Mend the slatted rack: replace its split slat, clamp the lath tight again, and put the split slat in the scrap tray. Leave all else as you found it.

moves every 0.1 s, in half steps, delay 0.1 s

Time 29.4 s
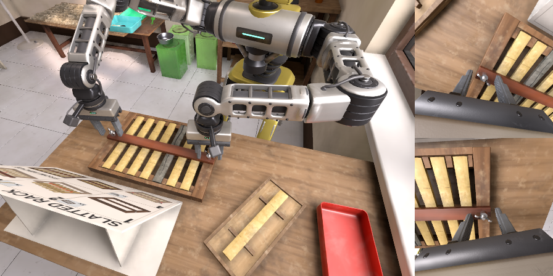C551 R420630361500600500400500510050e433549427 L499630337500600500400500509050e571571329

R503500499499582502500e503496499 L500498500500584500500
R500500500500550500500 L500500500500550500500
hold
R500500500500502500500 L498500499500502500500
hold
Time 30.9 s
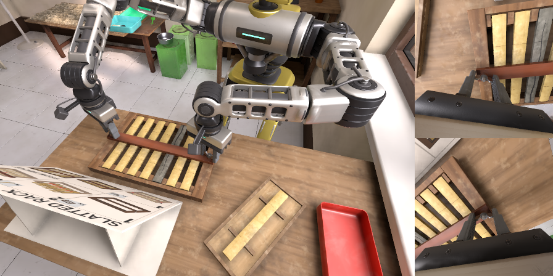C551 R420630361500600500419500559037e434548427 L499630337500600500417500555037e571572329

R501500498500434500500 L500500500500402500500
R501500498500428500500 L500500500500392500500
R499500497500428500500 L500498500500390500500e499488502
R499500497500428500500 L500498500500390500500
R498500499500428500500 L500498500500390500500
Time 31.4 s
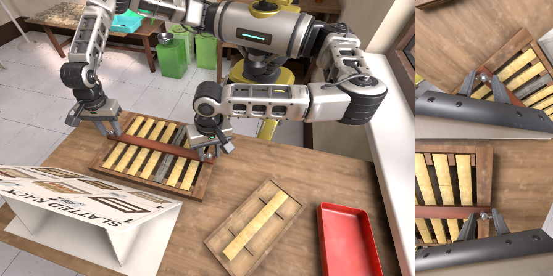C551 R420630361500600500400500498037e432551428 L499630337500600500407500463036e571571330

R498500499500428500500 L500498500500392500500
R500500500500428500500 L500498500500392500500
R500500500500428500500 L500498500500390500500
R500500500500426500500e491514507 L500500500500390500500
R500500500500426500500 L500498500500390500500
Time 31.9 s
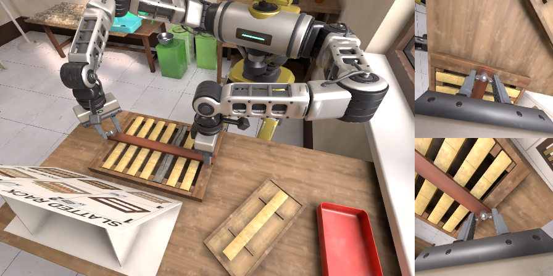C551 R420630361500600500424500435037e431553429 L499630337500600500485500401036e571570330

R500500500500428500500 L500498500500390500500
R500500500500432500500 L500498500500396500500e499488502
R500500500500438500500 L500498500500406500500
R500500500500454500500 L500498500500432500500
L500498500500468500500
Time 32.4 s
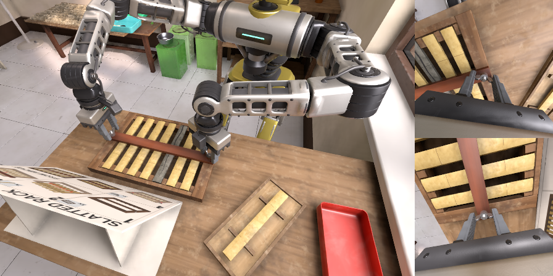C551 R420630361499600500478500403037e429556430 L499630337500600500572500430036e571567330

R500500500500496500500
hold
hold
hold
hold
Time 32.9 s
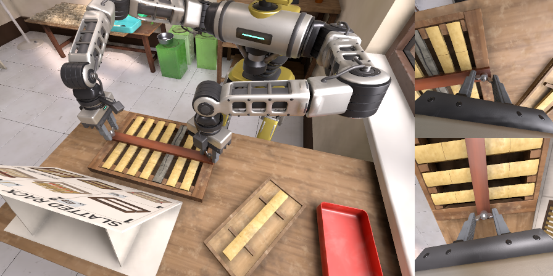C551 R420630361500600500483500402037e429556430 L499630337500600500577500436036e571567330

hold
hold
R500500500500500500513 L500498500500500500513
hold
hold
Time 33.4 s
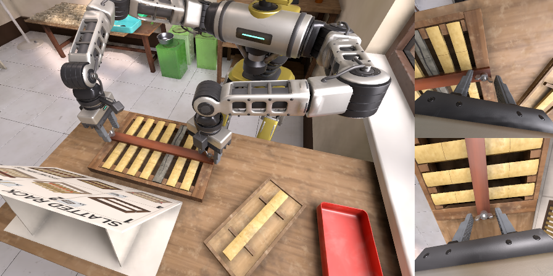C551 R420630361499600500483500402050e429556430 L499630337500600500577500436049e571567330

hold
R500502500500520500500 L500500500500520500500
R500500500500552500500 L500500500500552500500
R500498500500580500500e503494499 L502500501500580500500
R499500502500598500500 L502500501500598500500
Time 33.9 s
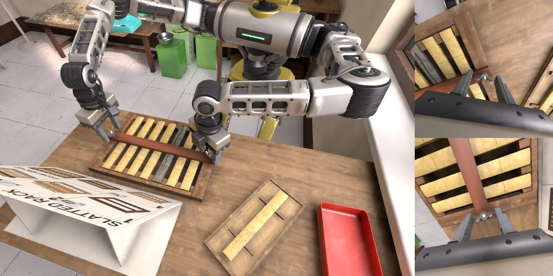C551 R420630361500600500465500406050e430555430 L499630337500600500564500423049e571567330

R499502502500606500500 L500500500500608500500
R500500500500608500500 L500502500500610500500
R500498500498610499500e508488496 L500500500500608500500
R500498500498610499500 L500500500500608500500e500502500
R500500500500608500500 L498500499500610500500
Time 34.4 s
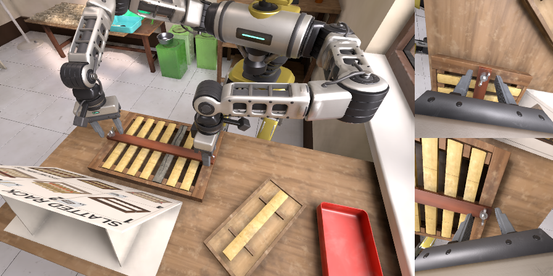C551 R420630361500600500402500479050e431552429 L500630337500600500470500405049e571570330

R500500500500608500500 L498500499500610500500
R500500500500610500500e506492496 L500502500500610500500
R502500501500610500500e498502499 L500500500500610500500
R500500500500610500500e497502501 L500500500500608500500
R500500500500608500500e500500500 L500500500500608500500
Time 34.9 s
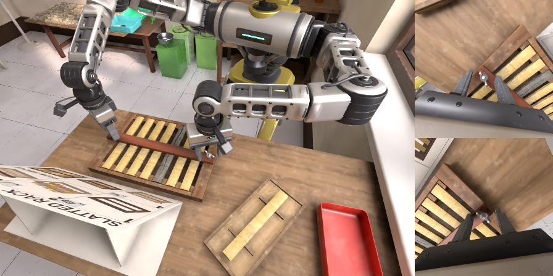C551 R420630361500600500441500580050e433549427 L499630337500600500401500489049e571571330

R500500500500604500500 L500500500500604500500
R500500500500594500500e506492496 L500500500500594500500
R500500500500568500500 L500500500500568500500
R500500500500530500500 L500500500500532500500
hold
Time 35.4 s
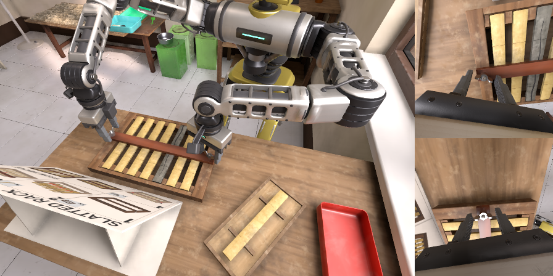C551 R420630361500600500517500599050e434548427 L499630337500600500423500564049e571572329

R500500500500500500500
hold
hold
hold
hold
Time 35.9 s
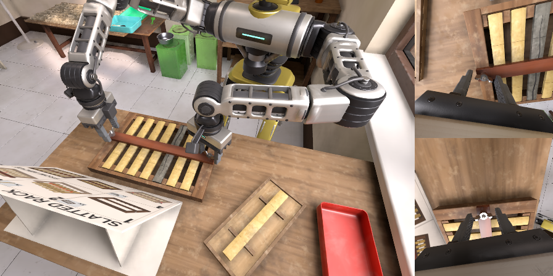C551 R420630361500600500517500598050e434548426 L499630337500600500424500565049e571572329

L500502500
hold
hold
hold
R500500500500500500484 L500500500500500500484
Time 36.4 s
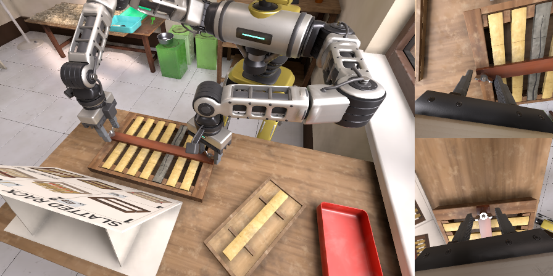C551 R420630361500600500517500598050e434548426 L499630337500600500424500564049e571573329

hold
hold
hold
R500500500500482500500 L500498500500480500500
R500500500500448500500 L500498500500448500500
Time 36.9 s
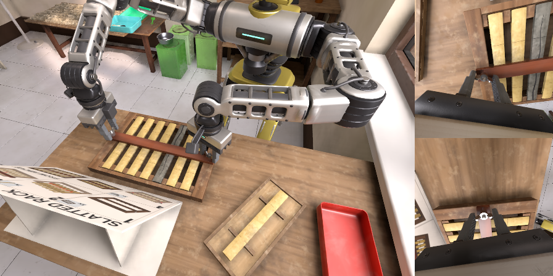C551 R420630361500600500516500599037e434548426 L499630337500600500422500563036e571573329

R500498500500418500500e488516509 L500498500500420500500
R500498500500402500500 L500498500500402500500
R500498500500394500500 L500498500500392500500
R502498501500390500500 L501498498500390500500e499488502
R502498501500390500500 L501498498500390500500
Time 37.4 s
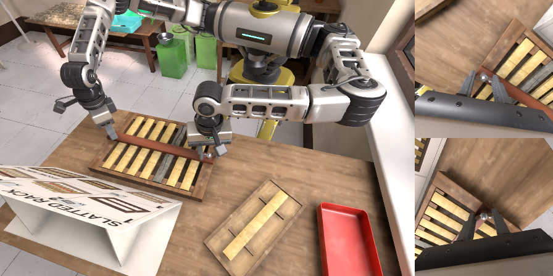C551 R420630361500600500436500577037e432551428 L499630337500600500401500483036e571572329

R500498500500392500500 L500498500500390500500
R499498502500392500500 L500498500500392500500
R499498502499390502500e488514509 L500498500500392500500
R500498500500390500500 L500498500500390500500
R500498500500390500500 L502498501500390500500
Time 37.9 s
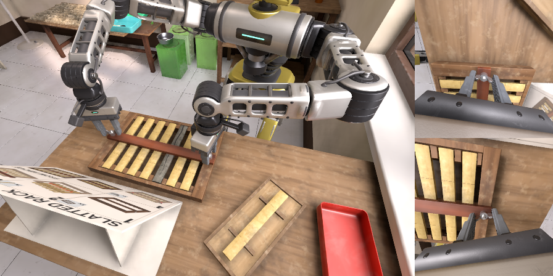C551 R420630361500600500401500484037e430555430 L499630337500600500465500407036e571569330

R500498500500392500500 L501498503500390500500
R500498500500392500500 L501498503500390500500
R498498499500396500500 L502498501502396501500
R498498499500406500500 L502498501502406501500
R498498499500432500500 L502498501501432498500
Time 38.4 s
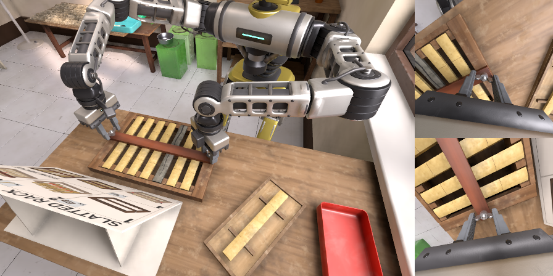C551 R420630361500600500461500408037e428557431 L499630337499600500561501420037e571568330

R500498500500468500500 L502498501501470498500
L500498500500492500500
hold
hold
hold
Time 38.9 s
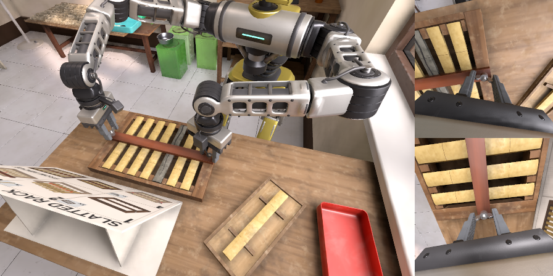C551 R420630361500600500483500402037e428558431 L499630337500600500577500436036e571568330

hold
hold
hold
R500496500499500502513 L501498498500500500513
hold
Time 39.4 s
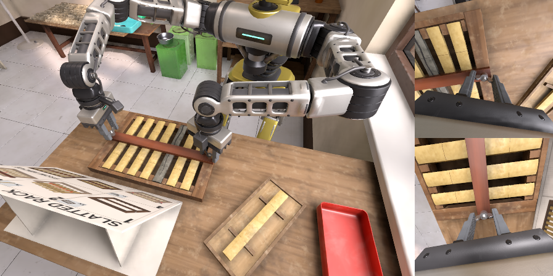C551 R420630361500600500482500402037e428558431 L499630337500600500577500436036e571568330

hold
hold
R499502502501518498500 L499500502500520500500
R499502502501552498500 L500500500500552500500
R500500500500582500500 L500500500500580500500
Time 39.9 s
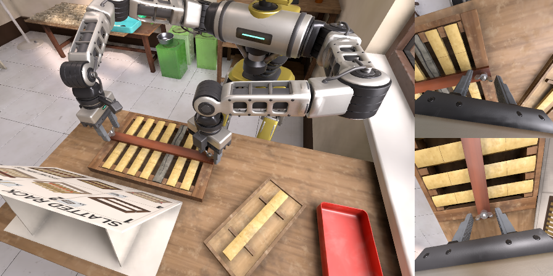C551 R420630361500600500472500404050e428557431 L499630337500600500569500427049e571568330

R503500499500598500500 L500500500500598500500e500500500
R502500501500606500500 L500500500500608500500
R500500500500610500500 L500500500500610500500
R500500500500610500500e506490496 L500500500500610500500
R500500500500608500500 L500500500499608502500
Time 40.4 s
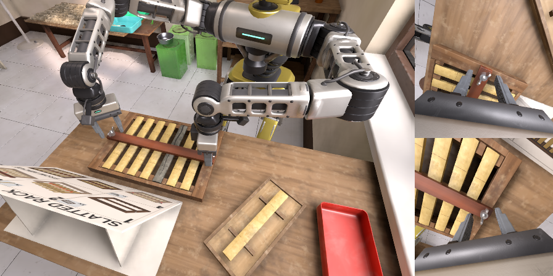C551 R420630361500600500405500469050e430553429 L499630337500600500480500402049e571569330

R502500501500608500500 L500500500499608502500
R501498498499610502500 L503500499500610500500
R500500500500610500500e508486495 L500500500500610500500
R499500502500608500500 L500500500500608500500
R500500500500608500500e503496499 L499500502500608500500
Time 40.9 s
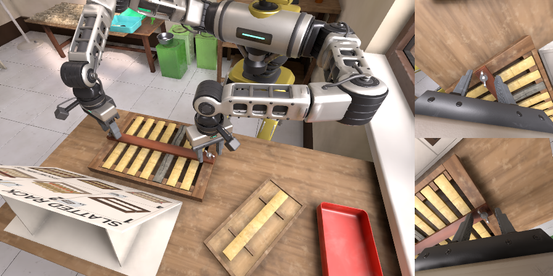C551 R420630361500600500425500566050e433550428 L499630337500600500405500468049e571571329

R500500500500608500500 L500500500500610500500
R498502499500604500500e503498499 L498500499500604500500
R499500497500594500500e497504501 L500500500500594500500
R500500500500568500500 L500500500500568500500
R499500502500532500500 L500500500500532500500
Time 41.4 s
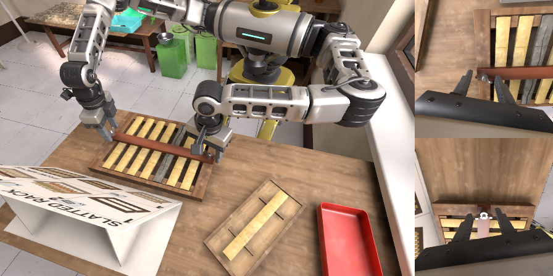C551 R420630361500600500510500600050e433549427 L499630337500600500419500558049e571572329

hold
R500500500
hold
hold
hold
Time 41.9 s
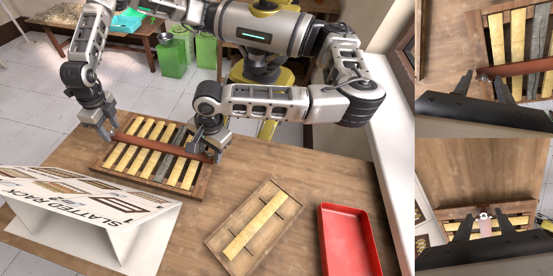C551 R420630361500600500518500598050e433549427 L499630337500600500424500565049e571573329

L500502500
R500502500
hold
hold
hold
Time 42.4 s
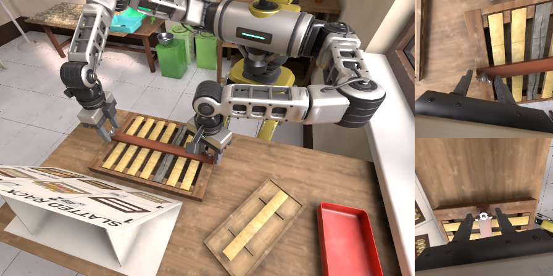C551 R420630361500600500518500598050e433549427 L499630337500600500424500564049e571573329

R500500500500500500484 L500500500500500500484
hold
hold
hold
R500500500500482500500 L500500500500480500500
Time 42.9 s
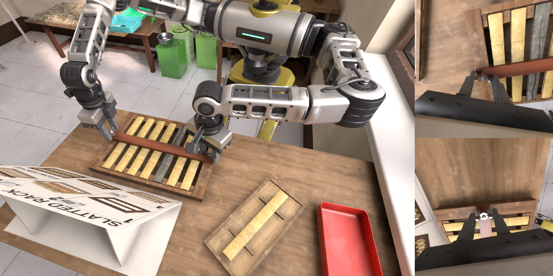C551 R420630361500600500518500598037e433549427 L499630337500600501424500564036e571573329

R500498500500448500500 L500500500500448500500
R500498500500418500500e490516509 L500500500500420500500
R500498500500402500500 L500500500500402500500e499490502
R499498502500394500500 L500500500500394500500
R499500502500390500500 L500500500500390500500
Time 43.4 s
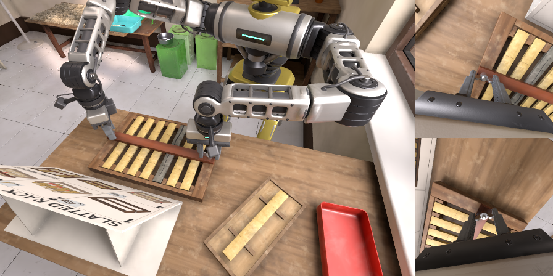C551 R420630361500600500463500593037e432552428 L499630337500600500401500515036e571572329

R500500500500390500500 L500500500501390498500
R500500500500392500500 L500500500501390498500
R500500500500392500500 L500500500500390500500
R500500500500390500500e489514507 L499500502500392500500
R500500500500390500500 L500500500500392500500
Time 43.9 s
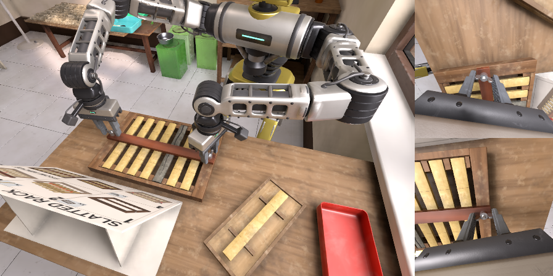C551 R420630361500600500400500505037e430555430 L499630337500600501446500416036e571570330

R500500500500390500500 L500500500500390500500
R500500500500390500500 L500500500500390500500
R500500500500392500500 L500500500500390500500
R500500500500396500500 L500500500500396500500
R500498500500406500500 L500500500501406498500
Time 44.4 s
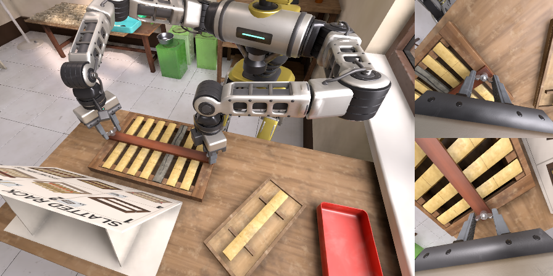C551 R420630361500600500445500416037e428557431 L499630337499600500545500411036e571568330

R500498500500432500500 L500500500501432498500
R500498500500468500500 L500500500500468500500
hold
hold
hold
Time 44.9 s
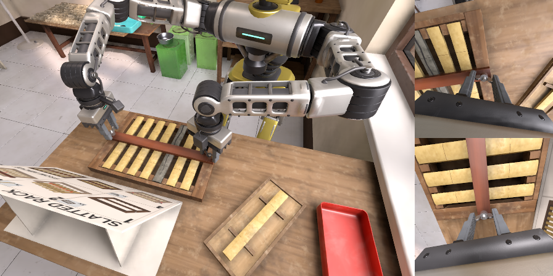C551 R420630361500600500483500401037e428558431 L499630337500600500577500436036e571568330

hold
hold
hold
hold
R500498500500500500512 L500500500500500500514
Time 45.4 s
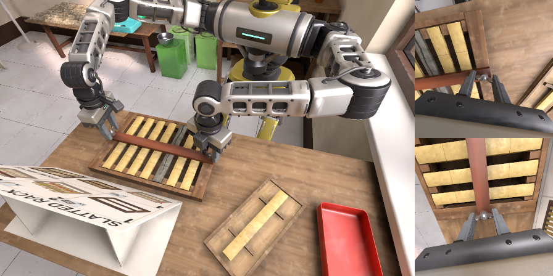C551 R420630361500600500483500402037e428558431 L499630337500600500577500436036e571568330

L500500500500500500512
R500498500
hold
hold
hold
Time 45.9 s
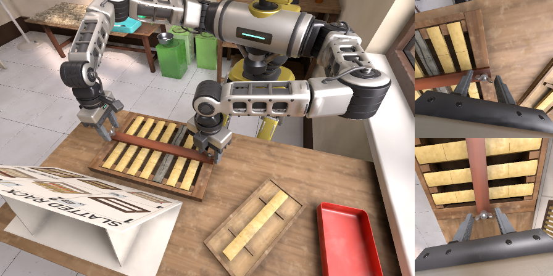C551 R420630361500600500483500402049e428558431 L499630337500600500577500436048e571568330

R500500500500520500500 L500498500500520500500
R500500500500552500500 L500498500500552500500
R500500500500580500500 L500500500500580500500e500500500
R500500500500598500500 L500502500500598500500
R500500500500606500500 L500500500500606500500
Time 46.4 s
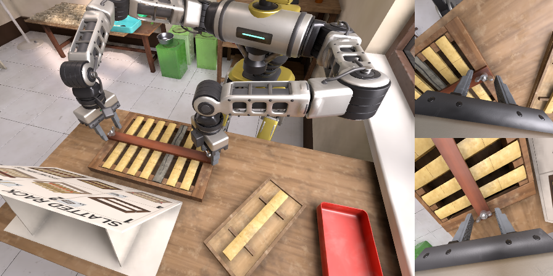C551 R420630361500600500441500419049e429557431 L499630337500600500541500409048e571568330

R498500499500610500500 L501500498500610500500
R500500500500610500500 L501500498499610502500
R500500500500608500500e508488496 L500502500500608500500
R502500501500608500500 L499502502500608500500
R500500500500610500500 L499500502500610500500
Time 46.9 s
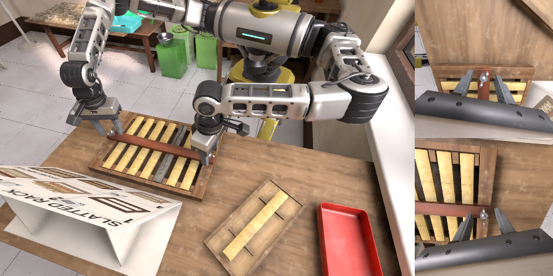C551 R420630361500600500400500510049e431552429 L500630337500600500442500418048e571570330

R502500501500610500500e508486495 L502498501500610500500
R500500500500608500500 L500500500500610500500
R500500500500608500500e506492496 L498500499500610500500
R500500500499610502500e502498501 L500500500500608500500
R499500502500604500500 L500500500500602500500e500498500
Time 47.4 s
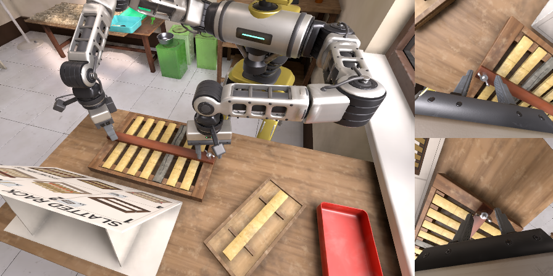C551 R420630361500600500458500591049e433549427 L499630337500600500400500509048e571572329

R498500499500594500500e497502501 L500500500500594500500
R499500497500568500500 L500500500500568500500
R500502500500532500500 L500500500500532500500
R500500500
hold
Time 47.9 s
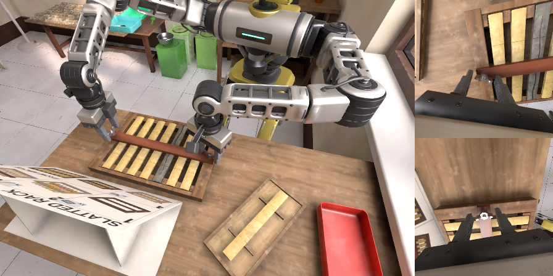C551 R420630361499600500518500598049e433549427 L499630337500600500424500565048e571572329

hold
hold
hold
R500502500
hold
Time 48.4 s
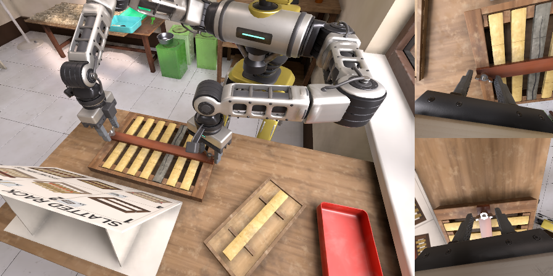C551 R420630361499600500518500598049e433549427 L500630337500600500423500564048e571572329

hold
hold
R500500500500500500485 L500500500500500500485
hold
hold
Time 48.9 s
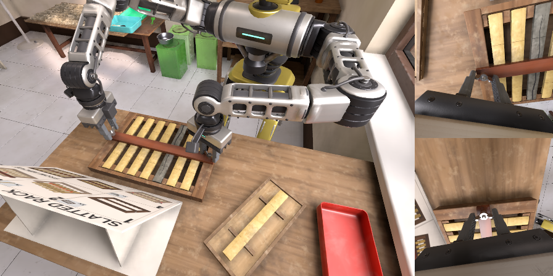C551 R420630361499600500518500598037e433549427 L499630337500600500423500564036e571572329

hold
R500500500500480500500 L500500500500482500500
R500500500500448500500 L500500500500448500500
R500498500500420500500 L500500500500418500500
R500498500500402500500e488518509 L500500500500402500500
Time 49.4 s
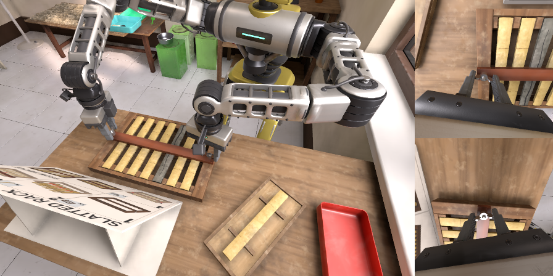C551 R420630361499600500491500600037e433549428 L499630337500600500409500542036e571572329

R500498500500392500500 L500500500500394500500
R500498500500390500500 L500500500500390500500
R500498500500392500500 L500500500500390500500
R500498500502392501500e492516505 L500500500500390500500e499488502
R499498502502390501500 L500500500500390500500
